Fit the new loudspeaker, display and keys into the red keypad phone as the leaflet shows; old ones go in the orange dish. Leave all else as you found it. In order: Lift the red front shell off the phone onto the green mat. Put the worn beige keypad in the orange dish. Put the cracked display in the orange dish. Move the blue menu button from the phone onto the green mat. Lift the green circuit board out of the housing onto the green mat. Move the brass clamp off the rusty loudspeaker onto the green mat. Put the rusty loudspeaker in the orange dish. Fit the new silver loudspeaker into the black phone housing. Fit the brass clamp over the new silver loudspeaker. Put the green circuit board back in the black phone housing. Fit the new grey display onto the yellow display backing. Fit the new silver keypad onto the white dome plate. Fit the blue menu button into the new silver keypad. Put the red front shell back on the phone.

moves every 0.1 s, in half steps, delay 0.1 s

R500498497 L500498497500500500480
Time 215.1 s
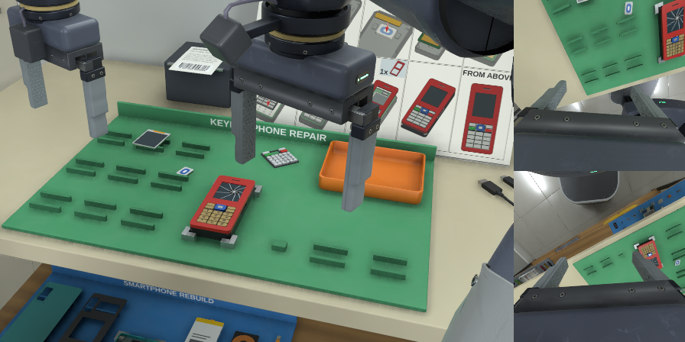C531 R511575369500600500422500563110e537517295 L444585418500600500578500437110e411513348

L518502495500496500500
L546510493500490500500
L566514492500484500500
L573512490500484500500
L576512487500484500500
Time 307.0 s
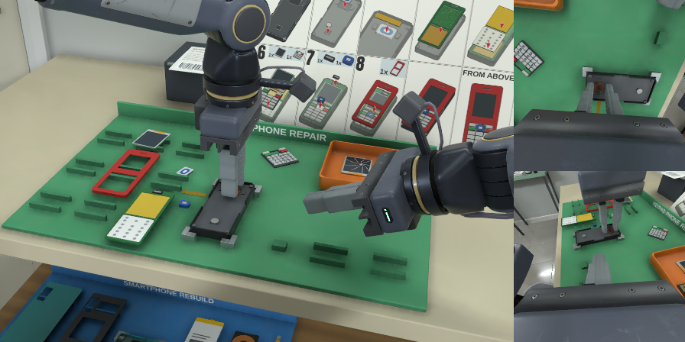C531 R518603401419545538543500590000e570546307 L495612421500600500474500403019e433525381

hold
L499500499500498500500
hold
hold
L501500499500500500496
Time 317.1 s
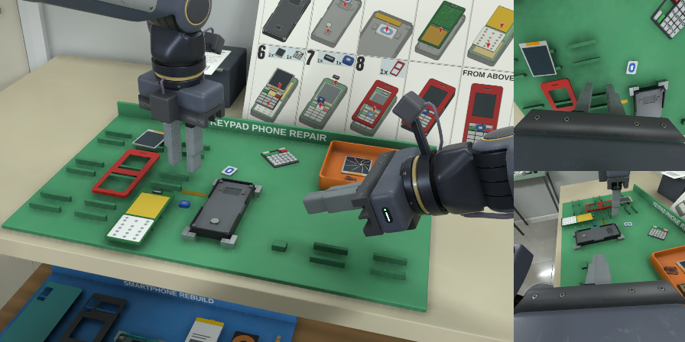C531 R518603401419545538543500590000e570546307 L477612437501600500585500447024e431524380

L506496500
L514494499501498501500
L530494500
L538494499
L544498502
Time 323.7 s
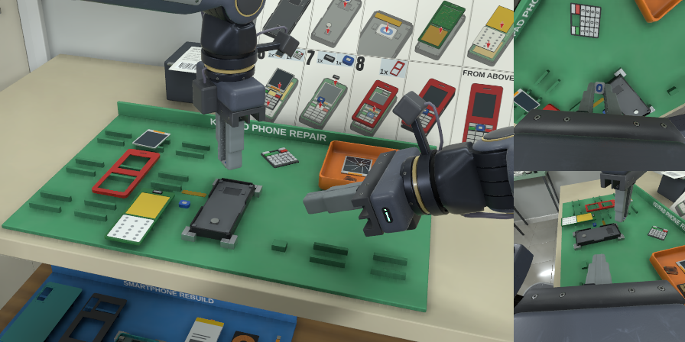C531 R518603401419545538543500590000e570546307 L493607430500600500544500410016e436525381

L500500476500536500500
L500500476500536500500
L500502479500536500500
L500504482500534500500
L502506483500532500500
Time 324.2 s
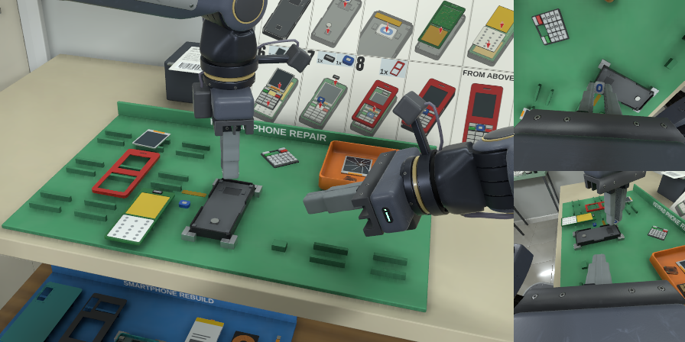C531 R518603401419545538543500590000e570546307 L494607424500600500512500401016e434524380

L502508486500530500500
L502508489500528500500
L501508493500526500500
L500508494500522500500
L498506496501518499500
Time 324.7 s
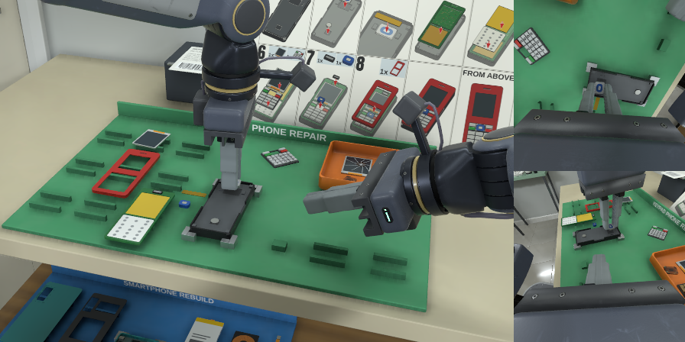C531 R518603401419545538543500590000e570546307 L494610422500600500485500401016e433524380

L497504497501516499500
L497502497
hold
hold
hold
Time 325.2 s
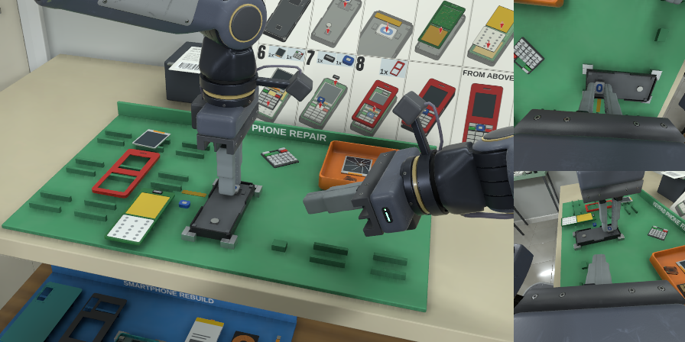C531 R518603401419545538543500590000e570546307 L494611421500600500474500403016e432524380

L501500499
hold
L501502499
hold
hold
hold
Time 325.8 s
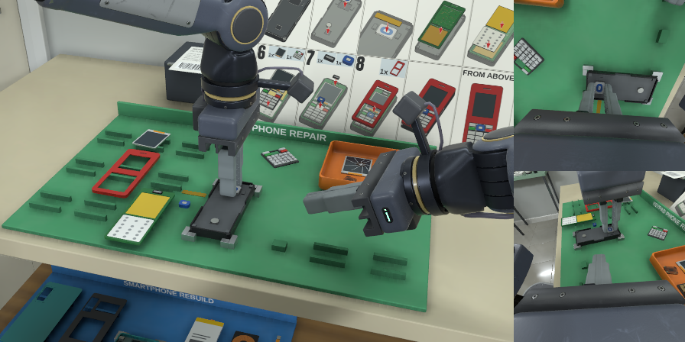C531 R518603401419545538543500590000e570546307 L494612421500600500474500403016e433525381

L501500499
L501502499
L500502497
L498502496
hold
hold
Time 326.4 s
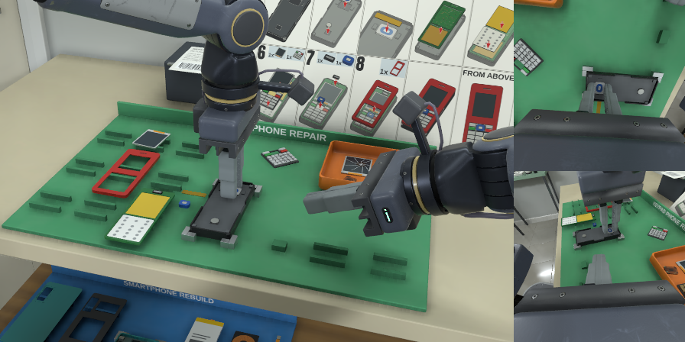C531 R518603401419545538543500590000e570546307 L494612421500600500474500403016e433525381

L499500499499500501514
L499500499499500501504
hold
hold
L500500500
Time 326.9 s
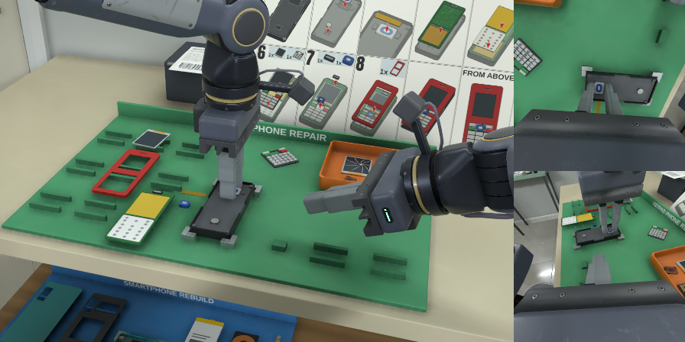C531 R518603401419545538543500590000e570546307 L494612421500600499474499403019e433525381

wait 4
L500494500
L500490500
L500484497
L498482496
L500486497
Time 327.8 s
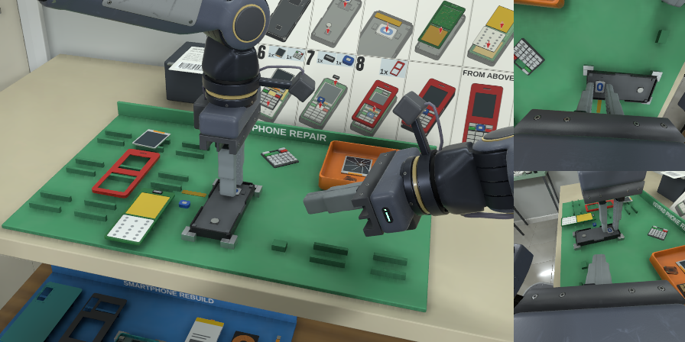C531 R518603401419545538543500590000e570546307 L494611421500600499474499403020e433525381

hold
hold
hold
L493496499501500499496
L483496501
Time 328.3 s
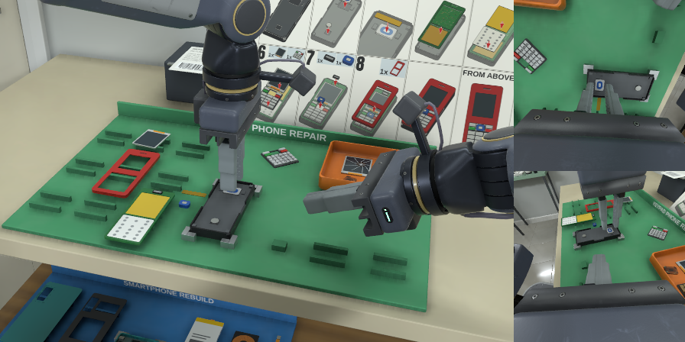C531 R518603401419545538543500590000e570546307 L494609421500600500474500403020e433524380

L475496504500500500500
L471498506
L468498506500500500506
L466500505500500500508
L468506503
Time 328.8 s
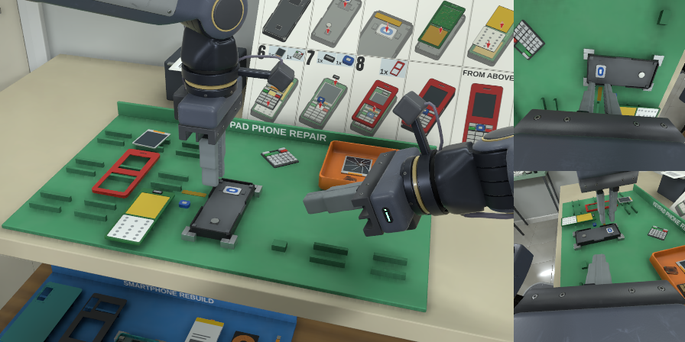C531 R518603401419545538543500590000e570546307 L487609423500600500474500403014e429523378

L475508501
L482510502
L487512499
L491512498
L494512497
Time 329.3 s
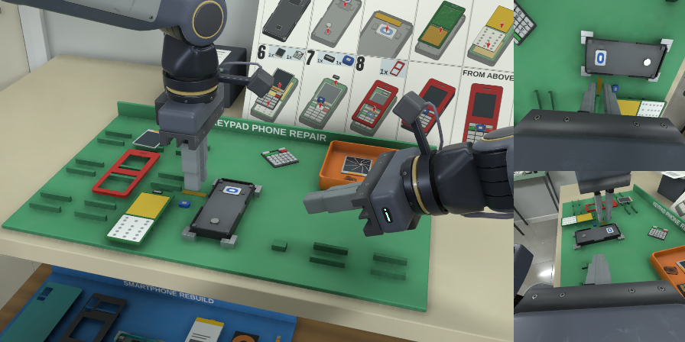C531 R518603401419545538543500590000e570546307 L482612424500600500474500403014e426523377

L497512497
L499510499
L499504499
hold
L500498497
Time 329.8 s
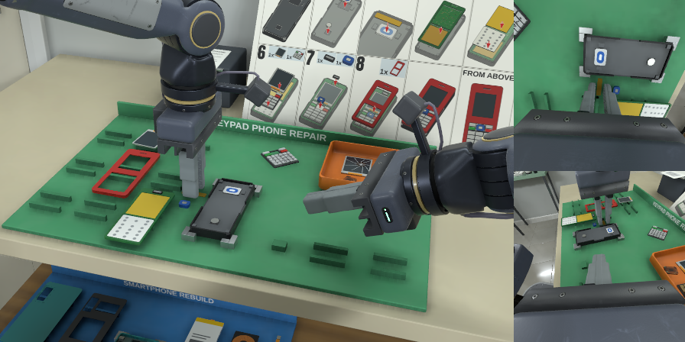C531 R518603401419545538543500590000e570546307 L481614424500600500474500403014e426523378

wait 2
L499502499
L499504499500502500500
L499506499
hold
L499502499
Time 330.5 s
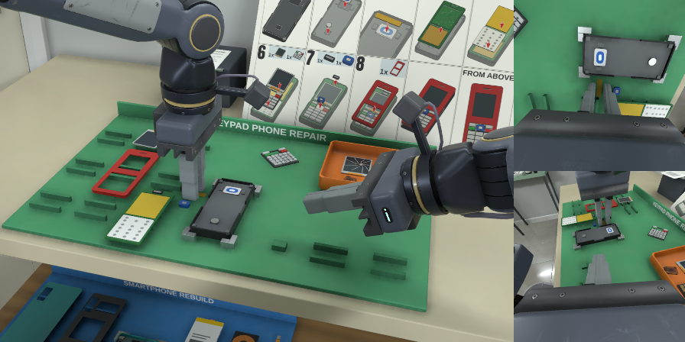C531 R518603401419545538543500590000e570546307 L481615424500600500473500404013e427523378

Le495504506
hold
hold
L500500497501500501496
hold
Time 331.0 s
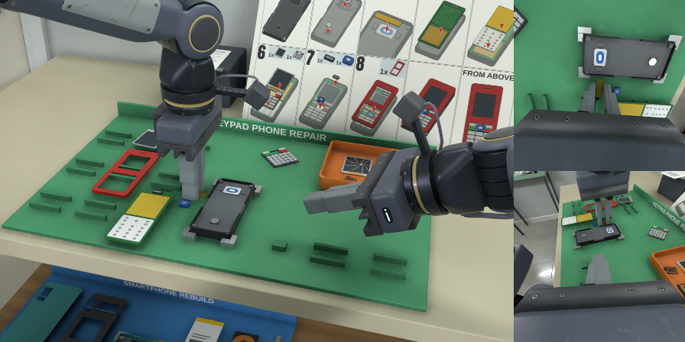C531 R518603401419545538543500590000e570546307 L481616424500600500473500404013e426524379

hold
hold
L500500500500500500497
L499500499
hold
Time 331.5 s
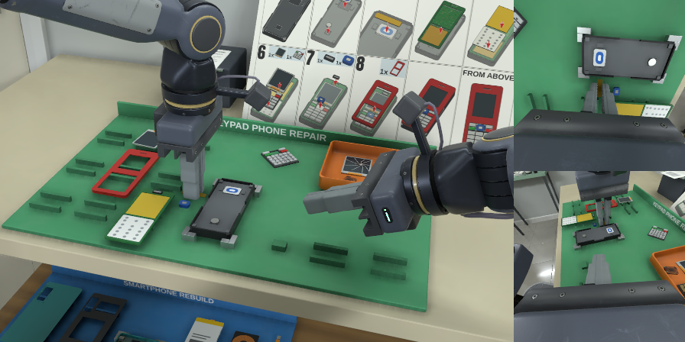C531 R518603401419545538543500590000e570546307 L481615424500600500473500404008e426524379

hold
L499496499
L500492497
L503484497
L505480497
L507480498
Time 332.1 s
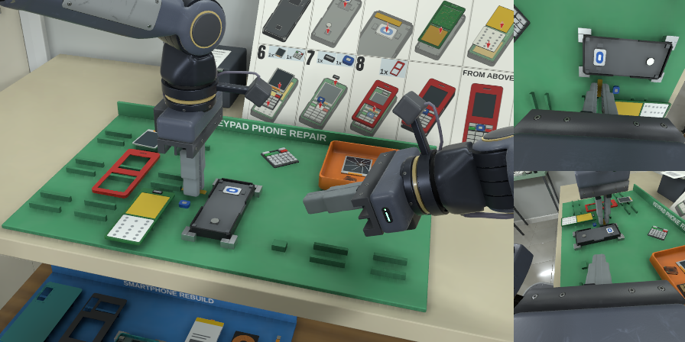C531 R518603401419545538543500590000e570546307 L482614424500600500473500404007e426523378

L508480497
L514480494
L518482492
L522488493500498500500
L527490494
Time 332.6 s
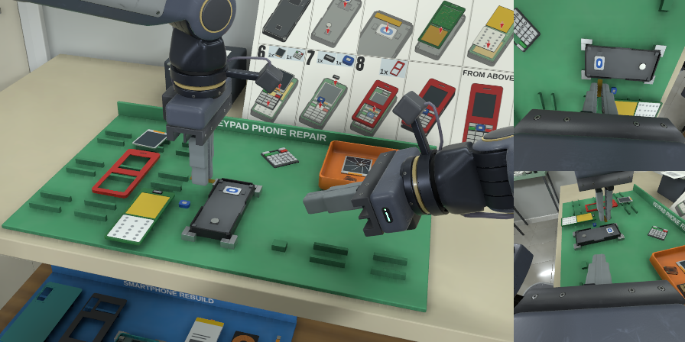C531 R518603401419545538543500590000e570546307 L485609423500600500474500404007e427523377

L528492493
L528496493
L528502493
L521504495
L515506495
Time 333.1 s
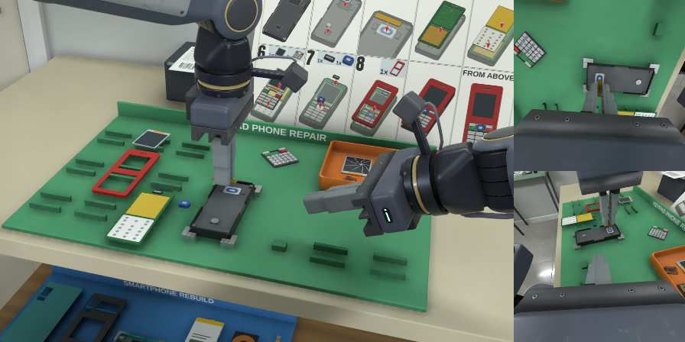C531 R518603401419545538543500590000e570546307 L492609421499600500474500403007e431524380

L511506494
L507508495
L501506499
L500506500
L499504499
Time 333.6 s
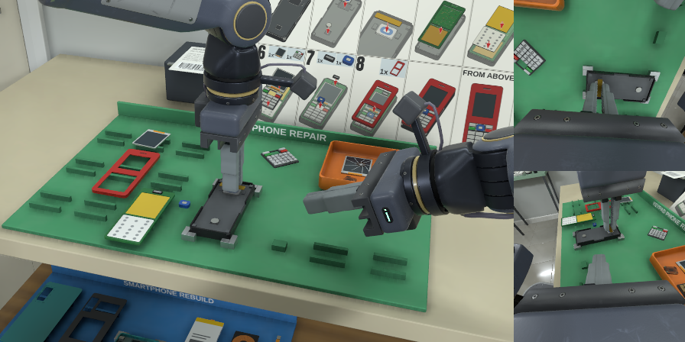C531 R518603401419545538543500590000e570546307 L495611421500600500474500403007e433525381

hold
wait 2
L501500499
hold
L499502499
L499504499500500497500
